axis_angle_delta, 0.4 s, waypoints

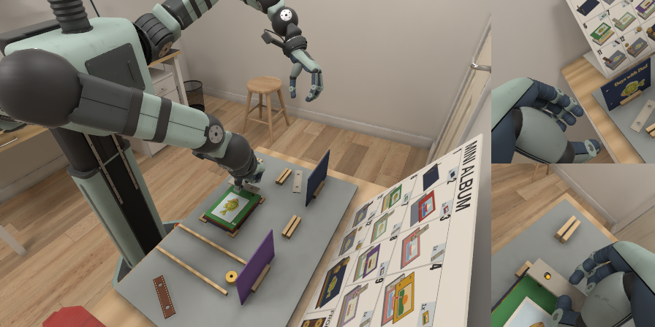R 460 -21 47, -21 -6 -98, 18 98 -10, 8, tips 14 24 91, 15 52 91, 5 38 54, -8 35 48. L 534 209 195, -7 -42 -91, -99 17 0, 30, tips 13 -18 104, 18 -60 105, 3 -60 105, -11 -61 102. Base. Camera 709 -464 534, -37 68 -63, 91 42 -8

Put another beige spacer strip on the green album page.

right position: 0.0 -0.1 -0.2; gripper: 0.0; thumb: 0.0 0.5 -0.2; index: 0.1 -0.3 -0.1; middle: 0.0 0.0 0.0; ring: 0.0 0.0 0.0
left position: 0.0 0.0 0.0; gripper: 3.0; thumb: 0.0 0.0 0.0; index: 0.0 0.1 0.0; middle: 0.0 -0.1 0.0; ring: 0.0 0.1 0.0
base: 0.0 0.0 0.0
